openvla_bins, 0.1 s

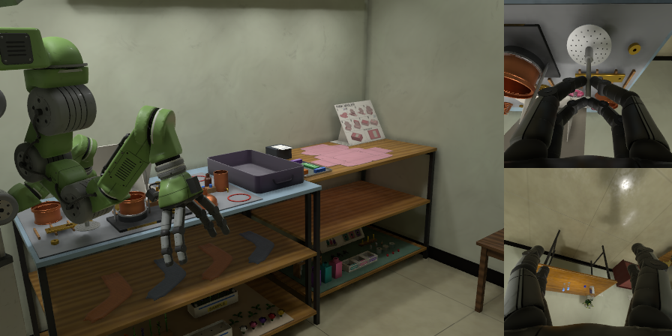R -110 155 915, 33 94 8, 50 -25 83, 126, tips 18 -74 147, 18 74 147, -18 74 147, -18 -74 147. L -618 118 1637, -24 73 64, -84 18 -51, 3, tips 19 9 147, 18 -9 147, -18 -6 145, -18 6 145. Base. Camera 1454, -4 -96 -26

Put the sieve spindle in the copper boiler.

128 128 128 128 128 128 255 128 128 128 128 128 128 128 128 128 128 128 128 143 115 128 129 128 127 0 128 128 128 128 129 127 128 129 127 128 127 127 128 128 128
